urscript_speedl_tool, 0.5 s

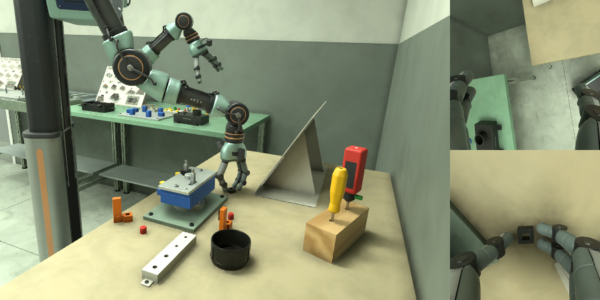R 38 396 955, -1 100 0, 79 1 61, 30, tips 0 -24 146, 12 23 147, -12 23 147. L -64 79 1449, 47 88 6, -53 33 -78, 126, tips 0 76 145, 12 -74 147, -12 -74 147. Base. Camera 418, 1 28 96, 100 -5 0

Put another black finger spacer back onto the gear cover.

speedl(in_tool([0.000, 0.000, 0.009, 0.00, 0.00, 0.00]), a=5) # right
rq_move(213) # right
set_thumb([0.000, 0.010, 0.001]) # right
set_index([0.000, -0.008, 0.000]) # right
set_middle([0.000, -0.009, -0.001]) # right
speedl(in_tool([0.000, 0.000, 0.000, 0.00, 0.00, 0.00]), a=5) # left
rq_move(0) # left
set_thumb([0.000, 0.000, 0.000]) # left
set_index([0.000, 0.000, 0.000]) # left
set_middle([0.000, 0.000, 0.000]) # left
set_base([0.000, 0.000, 0.000])
